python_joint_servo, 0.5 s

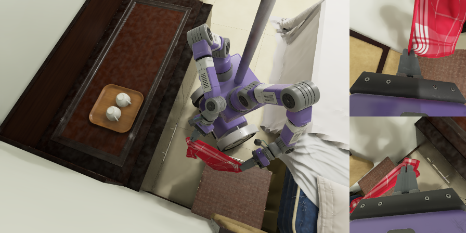R joints -42 44 25 95 111 -54 86, 400 241 492, 57 20 -79, 27 -96 -5, 2. L joints 99 5 11 139 84 64 -41, 240 461 409, 90 1 -43, -36 -53 -77, 2. Torso joints 5. Camera 525 489 1478, -9 -37 -93, -90 42 -8
right.servo_j([-0.727, 0.767, 0.435, 1.652, 1.929, -0.934, 1.508])
right.gripper.move(0.002)
left.servo_j([1.729, 0.089, 0.195, 2.424, 1.470, 1.110, -0.709])
left.gripper.move(0.002)
torso.move(0.005)

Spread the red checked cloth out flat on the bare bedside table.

right.servo_j([-0.806, 0.861, 0.460, 1.777, 1.750, -0.747, 1.519])
right.gripper.move(0.000)
left.servo_j([1.847, 0.007, 0.019, 2.408, 1.434, 1.034, -0.827])
left.gripper.move(0.000)
